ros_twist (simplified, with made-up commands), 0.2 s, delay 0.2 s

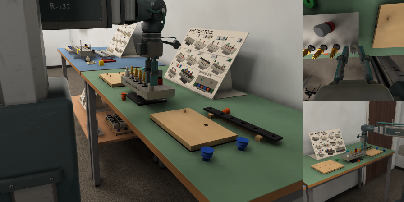R 291 -465 905, 0 -1 -100, -100 -8 0, 28. Base. Camera -490 -168 1109, 89 -34 -32, -35 -94 2

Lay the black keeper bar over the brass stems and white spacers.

twist: {linear: {x: -0.101, y: -0.086, z: 0.116}, angular: {x: -0.01, y: -0.01, z: -0.70}}
gripper: {position: 0.048}
cmd_vel: {linear: {x: 0.000, y: 0.000}, angular: {z: 0.00}}
